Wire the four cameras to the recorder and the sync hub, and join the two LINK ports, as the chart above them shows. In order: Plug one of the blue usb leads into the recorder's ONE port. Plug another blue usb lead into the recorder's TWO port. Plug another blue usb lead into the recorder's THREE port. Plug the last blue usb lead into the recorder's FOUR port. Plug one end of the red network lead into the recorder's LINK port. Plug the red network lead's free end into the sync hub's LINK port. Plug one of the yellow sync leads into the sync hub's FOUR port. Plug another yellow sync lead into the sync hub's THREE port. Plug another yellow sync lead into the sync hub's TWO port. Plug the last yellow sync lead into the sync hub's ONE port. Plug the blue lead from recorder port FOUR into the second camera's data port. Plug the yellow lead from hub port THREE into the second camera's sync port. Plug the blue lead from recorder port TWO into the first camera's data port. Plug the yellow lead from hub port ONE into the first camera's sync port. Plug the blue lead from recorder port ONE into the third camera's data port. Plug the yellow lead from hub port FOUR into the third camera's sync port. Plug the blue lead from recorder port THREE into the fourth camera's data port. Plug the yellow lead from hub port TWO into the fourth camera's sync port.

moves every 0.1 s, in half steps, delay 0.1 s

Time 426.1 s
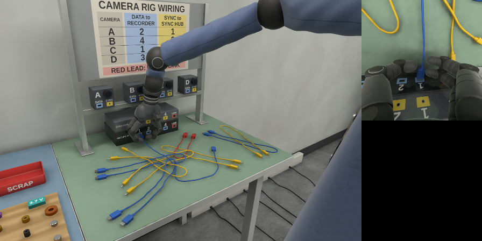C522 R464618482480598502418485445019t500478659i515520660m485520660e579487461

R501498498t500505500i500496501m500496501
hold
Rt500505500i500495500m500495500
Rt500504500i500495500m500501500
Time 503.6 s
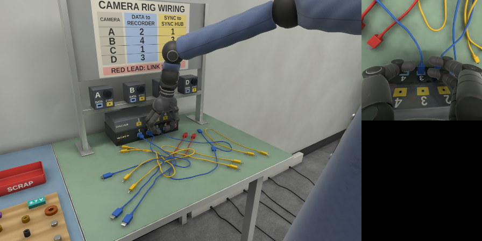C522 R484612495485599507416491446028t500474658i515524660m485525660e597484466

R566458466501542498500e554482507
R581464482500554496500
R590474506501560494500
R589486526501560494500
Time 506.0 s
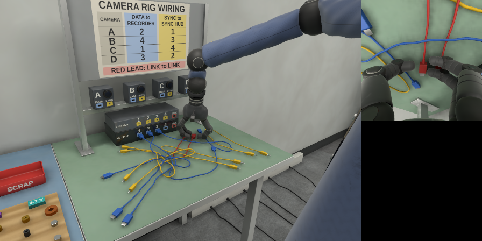C522 R521622498500599515403496526027t500474658i515524660m485524659e617491468

hold
Rm500501501
Rm500502502
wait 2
Rt500501500m500501501
R499498497t500505500i500496500m500496500
hold
Rt500504500i500496500m500495500
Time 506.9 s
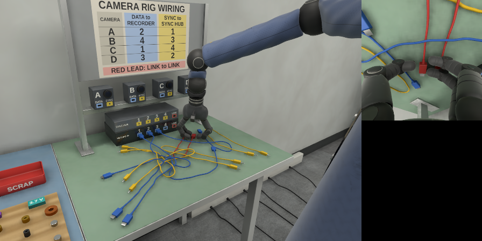C522 R520622498500599515403496526021t500478658i515522660m485521660e617491468

Rt500503500i500496500m500496500
R502496496t500503500i500496500m500496500
Rt500503500i500496500m500496500
R499496497t500503500i500496500m500496500
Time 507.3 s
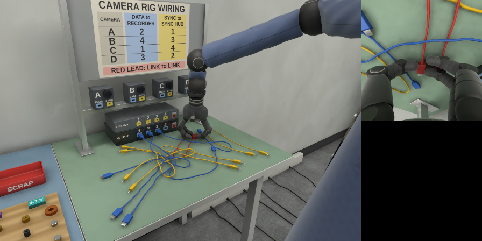C522 R521622498500599515403496526014t500481659i515518660m485517660e617491468

Rt500498500i500496501m500501501
Ri500496501m500502500
Ri500495500
Ri500495500
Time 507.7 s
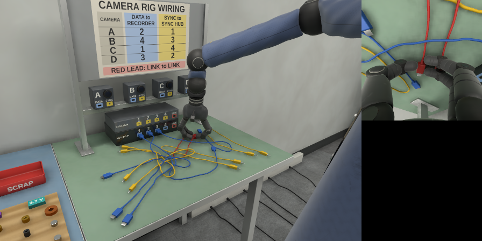C522 R521622498500599515403496526013t500479659i515512660m485517660e617491468

Ri500495500
Ri500495500
Ri500495500
Ri500498500
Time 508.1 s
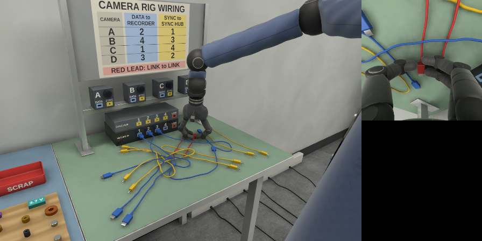C522 R521622498500599515403496526011t500479659i515508661m485518660e617491468

Rt500508497i500495497m500495498
R501492498t500514493i500491493m500490495
R501488498t500518490i500487491m500486493
R502480495i500486491
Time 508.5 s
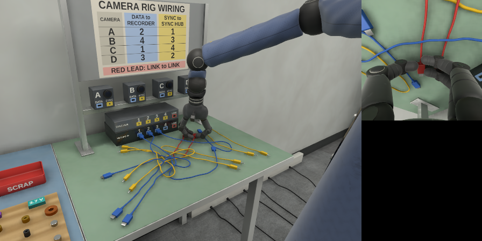C522 R521621498500599515403496526008t500482658i515508661m485516659e617491468

R502472492
R502464490t500517490
R505464489i500485490m500487494
R503476493
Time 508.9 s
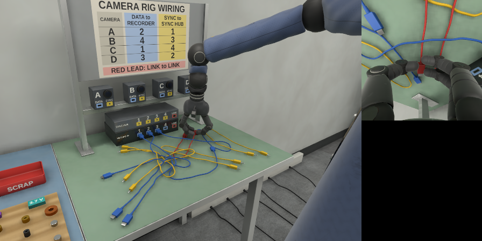C522 R522615497500599515403496526007t500482658i515508661m485516659e620488468

R500490496
hold
hold
hold
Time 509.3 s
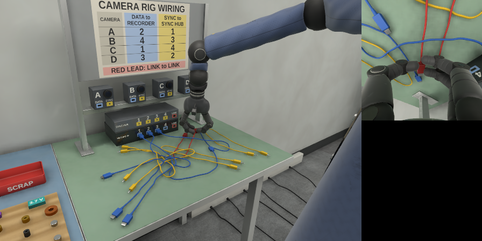C522 R522614497500599515403496526006t500483658i515508661m485516660e620487468

hold
hold
hold
R507502494500512500500
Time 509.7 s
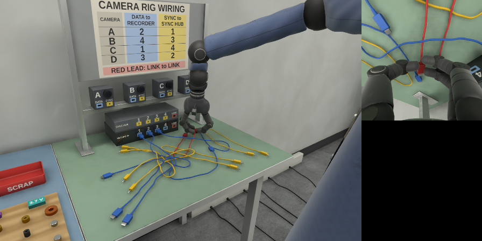C522 R522614497500599515403496526006t500483658i515508661m485516660e620487468

R515508491500526500500e496508500
R515512491500538500500
R508512493500548500500
R504514495500552500500
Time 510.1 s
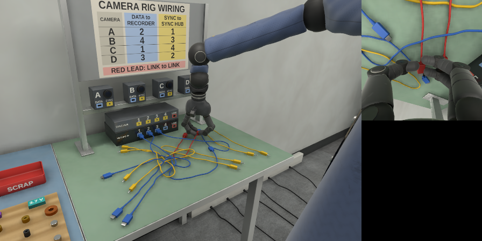C522 R524617495504599514414496550006t500483658i515508661m485516660e619490468

R504518495501548498500
R502516496501532498500
R502518496501516498500
R501510498500506500500
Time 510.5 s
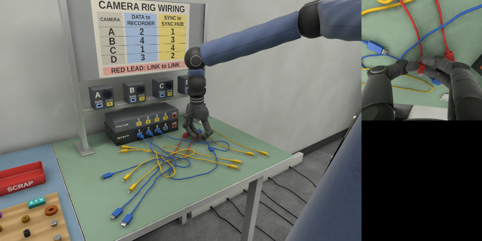C522 R525621495508599513429497571006t500483658i515508662m485516660e616495468

hold
hold
Ri500484490m500486493
Rt500513492i500488492m500489494
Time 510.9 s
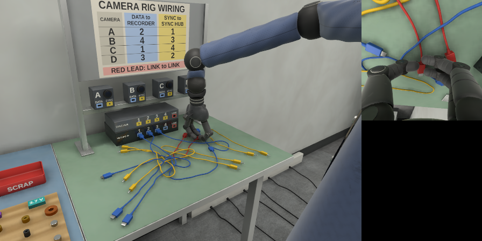C522 R525621495508599513430497571007t500483658i515508662m485516660e616495468

Rt500503498i500501496m500498497
Rt500493501i500511498m500506499
Rt500491502i500511498m500508500
Rt500490502i500515500m500509501
